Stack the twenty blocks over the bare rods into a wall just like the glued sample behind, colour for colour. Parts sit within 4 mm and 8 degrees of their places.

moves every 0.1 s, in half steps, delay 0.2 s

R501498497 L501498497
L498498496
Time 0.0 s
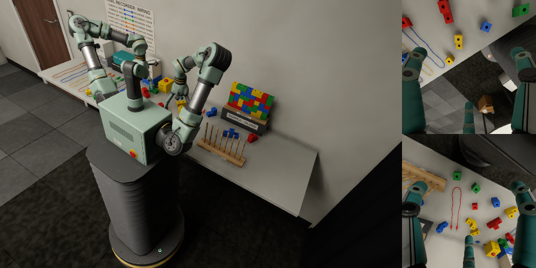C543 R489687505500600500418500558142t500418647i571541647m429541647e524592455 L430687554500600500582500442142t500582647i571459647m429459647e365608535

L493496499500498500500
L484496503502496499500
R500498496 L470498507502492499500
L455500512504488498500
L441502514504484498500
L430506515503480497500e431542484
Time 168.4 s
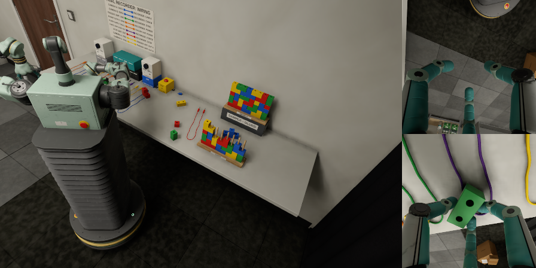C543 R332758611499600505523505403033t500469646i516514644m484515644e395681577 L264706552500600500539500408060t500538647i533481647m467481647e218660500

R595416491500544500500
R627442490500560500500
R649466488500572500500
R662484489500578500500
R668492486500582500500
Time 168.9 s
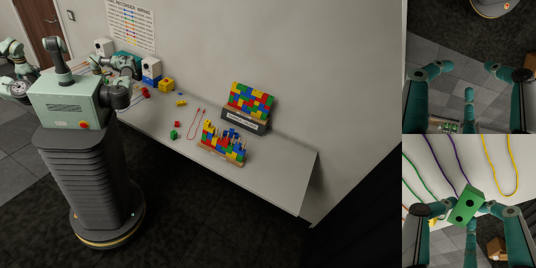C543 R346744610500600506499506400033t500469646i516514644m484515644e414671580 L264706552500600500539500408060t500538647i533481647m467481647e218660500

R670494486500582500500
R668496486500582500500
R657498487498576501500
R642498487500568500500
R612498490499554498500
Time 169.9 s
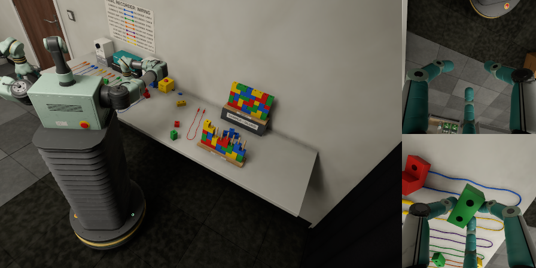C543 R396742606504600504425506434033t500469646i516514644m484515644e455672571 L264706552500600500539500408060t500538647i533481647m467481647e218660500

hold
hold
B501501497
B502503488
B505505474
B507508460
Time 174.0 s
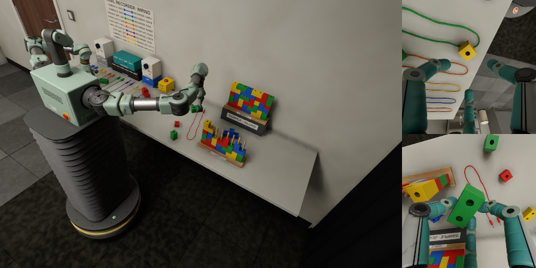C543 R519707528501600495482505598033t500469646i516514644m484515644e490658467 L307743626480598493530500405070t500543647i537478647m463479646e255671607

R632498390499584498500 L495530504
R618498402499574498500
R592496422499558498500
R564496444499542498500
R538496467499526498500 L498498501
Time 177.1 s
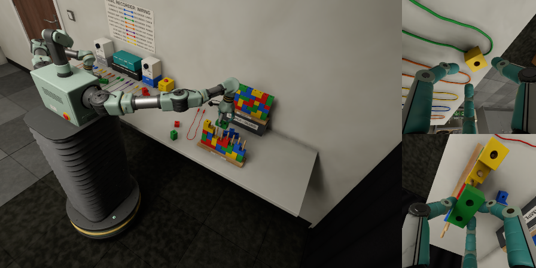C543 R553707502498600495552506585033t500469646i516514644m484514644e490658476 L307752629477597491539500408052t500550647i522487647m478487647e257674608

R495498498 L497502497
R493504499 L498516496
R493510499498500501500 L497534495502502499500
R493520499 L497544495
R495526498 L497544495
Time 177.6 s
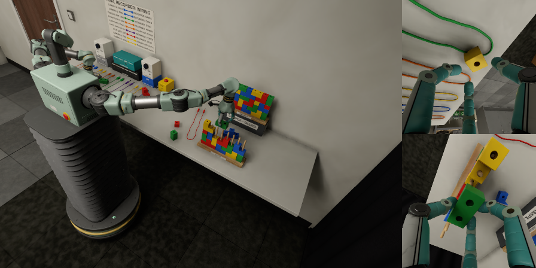C543 R552708502498600495552506586033t500469646i516514644m484514644e490658476 L307753628477597491539500408049t500550647i520488647m480488647e258674608

R495528498 L499532498
R495530498
R495536498 L497506499
R495546498
R497562497
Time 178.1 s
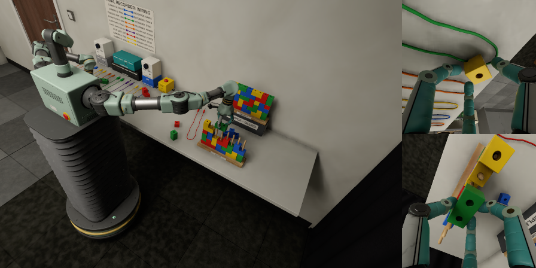C543 R552713502497600494552507585033t500469646i516514644m484514644e490661474 L307760628477597491538501407049t500550647i520488647m480488647e259677609

R497576499
R497580499
R497572499
R497552497502500499500
R495534498
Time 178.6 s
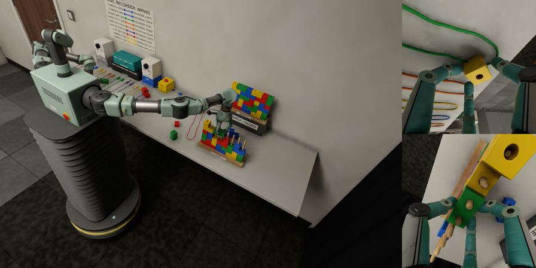C543 R552727502497600494551507585033t500469646i516514644m484514644e491668473 L306760628478597491538501407049t500550647i520488647m480488647e258677609

R495518498
hold
hold
hold
hold
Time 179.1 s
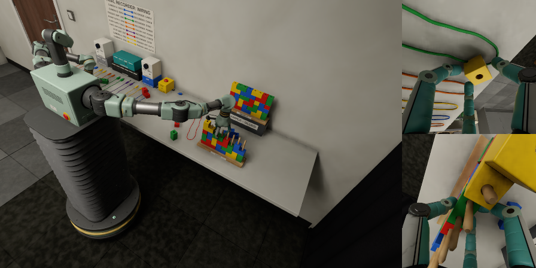C543 R552733502497600495552506585033t500469646i516514644m484514644e491671472 L306760628478597491538501407049t500550647i520488647m480488647e258677609

hold
hold
R493496499
R491496500
hold
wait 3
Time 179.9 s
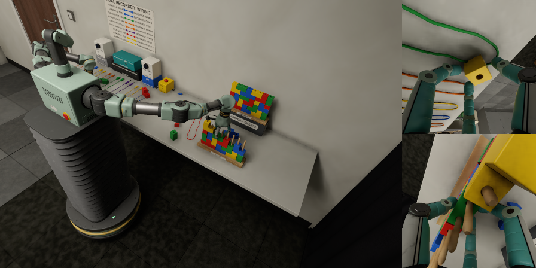C543 R552733502497600494551506586033t500470646i515515644m484514644e491671471 L307760628478597491538501407049t500550647i520488647m480488647e258677609

Lt500490500i497502501m503502501
hold
Lt500491500
Lt500492500i496502500m504503499
Lt500493500i496502500m505503499
Lt500494500i495503499m505503499
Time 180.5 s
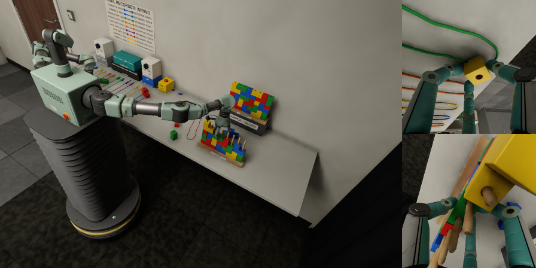C543 R552733502497600494551506586033t500470646i515515644m484514644e491671471 L307760628478597491538501407038t500540647i517490648m483490648e258677609

Lt500492499i495504499m505503499
Lt500489498i495505498m505504498
Lt500488497i495507497m505506497
Lt500488497i495508497m505508497
Li496509497m504509497
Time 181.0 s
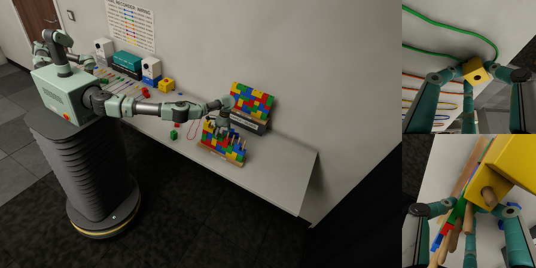C543 R552733502497600494551506586033t500470646i515515644m484514644e491671471 L307760628478597491538501407030t500536647i513490648m487490648e258677609

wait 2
R494494501t500506498i499496499m502496499 L497486499
R494492501t500499500i499500500m501500500 L499470498
R494486501t500498500i501501500m499501500 L506440495499494498500
R494478501t500498500i503501500m497501500 L519416489499486498500
R495458498t500497500i505502500m496501500 L545410477499472498500
R497440497t500493500i512504501m489504501 L570422465500458500500
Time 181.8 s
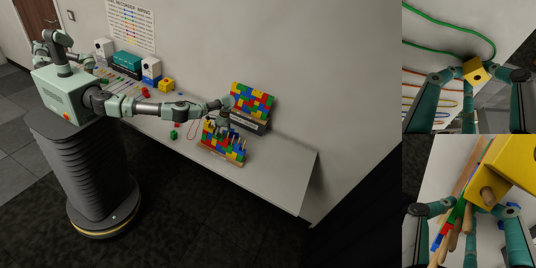C543 R551732502497600495551506586036t500467647i515516644m484515644e491670471 L307756628478597491539500408029t500536647i513491648m487491648e258674608

R497420497t500490500i516505502m485506502 L596448456498444501500
R497408499t500494500i515504502m486505502 L613470448498434501500e574506541
R497410499i510502502m490502501 L622486444498426501500e583520541
R496420500 L624494440500424500500e586528538
R495440498i503500501m497500500 L617496444499428498500e580532531
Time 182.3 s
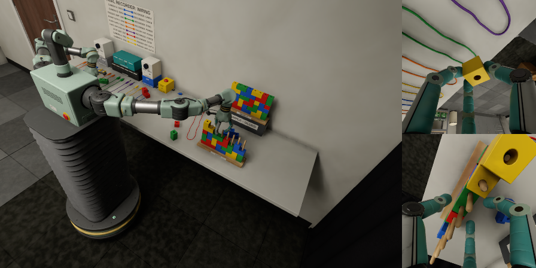C543 R551720502497600495552506586063t500458647i532521646m468521646e491664472 L323744621482597485565500424029t500536647i513491648m487491648e267673614

R495460498 L605498447499434498500
L582498458499448498500
L558498469499462498500
hold
R496494500 L514498491
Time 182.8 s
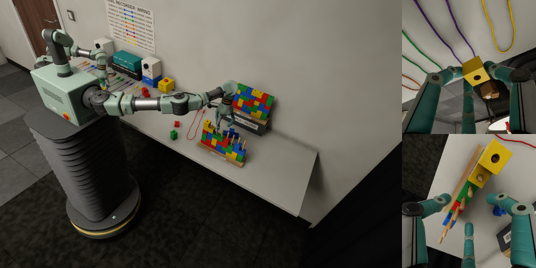C543 R551711502497600495551506586068t500458647i536521647m464521646e490660473 L343744611490597478591500459029t500536647i513491648m487491648e280679618

hold
hold
hold
hold
B500498499
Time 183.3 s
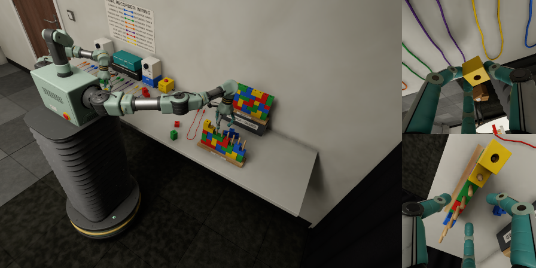C543 R551711502497600495552506585068t500458647i536521647m464521646e490659473 L347744609492597477594500465029t500536647i513491648m487491648e281679619

B502494498
B503487496
B505480493
B506472491
B508465489
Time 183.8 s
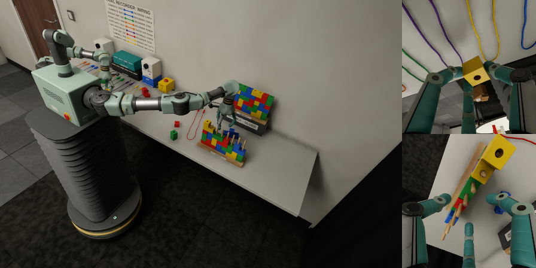C543 R555710499498600494552506585068t500458647i536521647m464521646e495659470 L352744608492597477593499464029t500536647i513491648m487491648e287679618

B510459487
B511454485
B512448483
B512443482
B513440480
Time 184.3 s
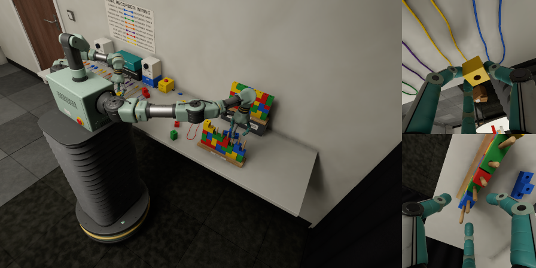C543 R579710479497600495557506582068t500458647i536521647m464521646e514660456 L382744599491597478591499459029t500536647i513491648m487491648e314679613

B514437479
B515434479
B515432479
B515431478
B516431477
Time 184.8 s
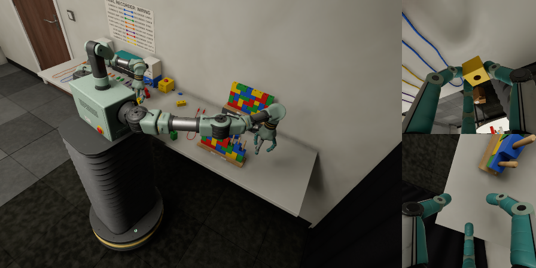C543 R607711453496600495562506578068t500458647i536521647m464521646e543659432 L418744586489597479588500453029t500536647i513491648m487491648e355679604

B516431478
B515433478
B514435479
B513439480
B513442482
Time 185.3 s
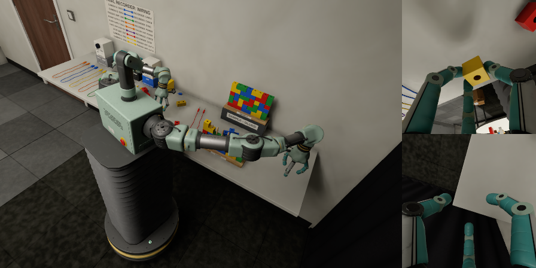C543 R637711420496600495568506573068t500458647i536521647m464521646e571659404 L460744567487597480584500446029t500536647i513491648m487491648e397679591

B512447483
B511452484
B510458486
B509463488
B507470490
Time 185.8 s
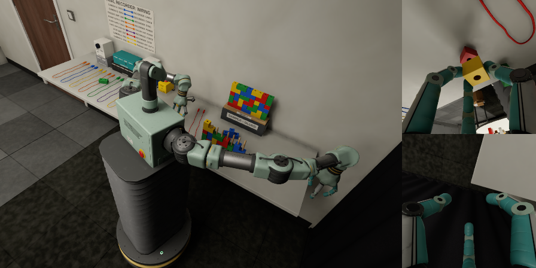C543 R658711393496600496573506568068t500458647i536521647m464521646e591659382 L489744551486597481581500441029t500536647i513491648m487491648e428679578

B505477492
B503484495
B502491498
hold
hold
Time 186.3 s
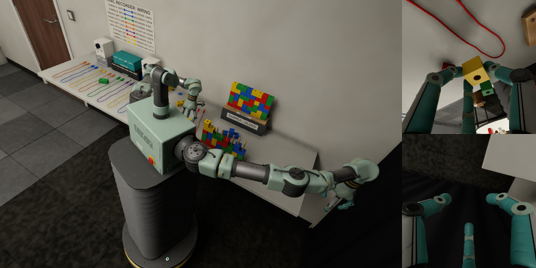C543 R666711382496600496574506567068t500458647i536521647m464521646e598659372 L501744544486597481579500439029t500536647i513491648m487491648e441679573

hold
hold
hold
L499484498
L497468499
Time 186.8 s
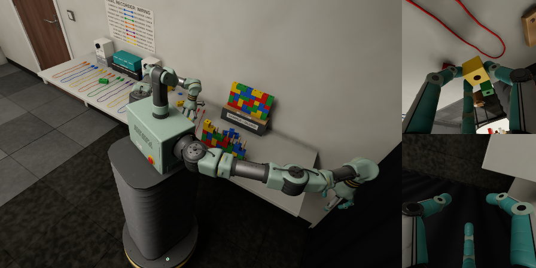C543 R665711382496600496574506567068t500458647i536521647m464521646e599660372 L501744545486597481579500439029t500536647i513491648m487491648e441679573

L496434500
L497402499500498500500
L507368490500492500500
L522350477500482500500
L549352453500464500500
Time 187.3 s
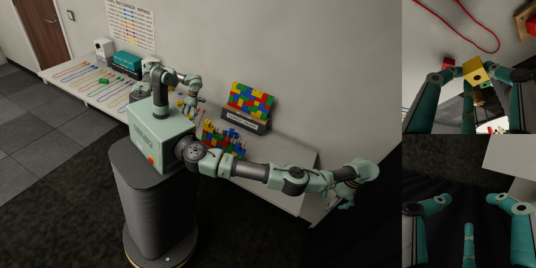C543 R666711382496600496574506567068t500458647i536521647m464521646e599659372 L501731544486597481580500440029t500536647i513491648m487491648e441673573

L577370429500444500500
L604406406500422500500
L622440388498408501500
L635468378498400501500
L639484372497396499500
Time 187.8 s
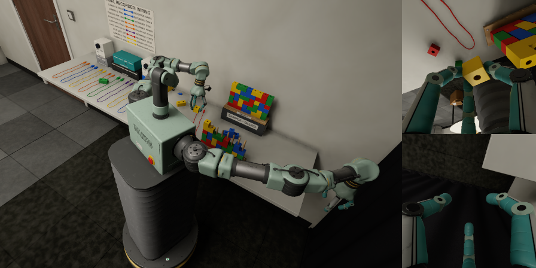C543 R666711382496600496574506567068t500458647i536521647m464521646e599660372 L519708529495597478598500479029t500536647i513491648m487491648e457665572

L641492371499392498500e658544442
L640496369499392498500e659542429
L642498368499392498500e660536413
L640500369497394499500
L633504377499400498500
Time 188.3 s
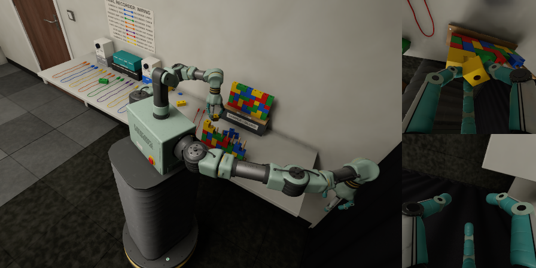C543 R666711382496600496574506567068t500458647i536521647m464521646e599660372 L544707507509597479592500540029t500536647i513491648m487491648e486672561

L617510391499410498500
L590510414499428498500
L563510440499448498500
L535504466
L515502484
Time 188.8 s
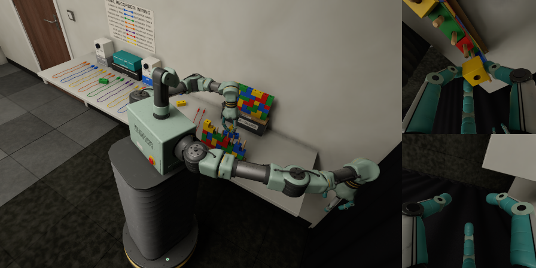C543 R666711382496600496574506567068t500458647i536521647m464521646e598659372 L566709487519597487557500582029t500536647i513491648m487491648e508674543

L502500495499494498500
hold
L497498499
hold
hold
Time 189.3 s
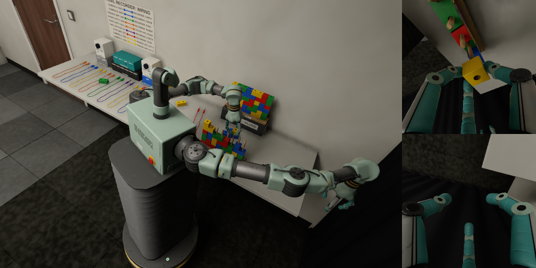C543 R666711382496600496574506567068t500458647i536521647m464521646e598659372 L569710485520597488551500586029t500536647i513491648m487491648e510675540

L495504503500502500500
L493512503499504503500
L493522503
L495530503
L496538502
L496548500
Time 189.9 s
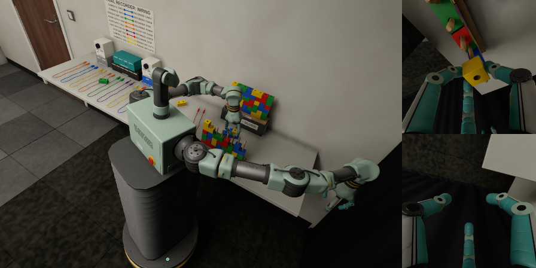C543 R666711382496600496574506567068t500458647i536521647m464521646e598659372 L568713486519597487553501585029t500536647i513491648m487491648e510677541

L496564500
L497578499e493562494
L498580501e492564493
L497572499e492558493
L496554502e493542494
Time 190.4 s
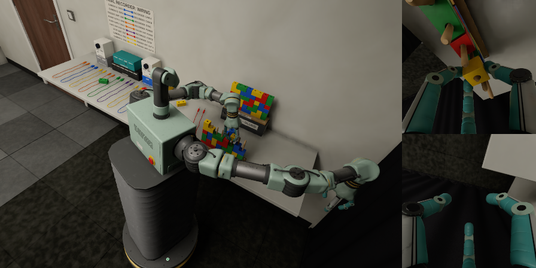C543 R666711382496600496574506567068t500458647i536521647m464521646e598659372 L568725486518597487553502585029t500536647i513491648m487491648e508686541

L496536500e496528495
L496518500e498516496
L496508500
hold
hold
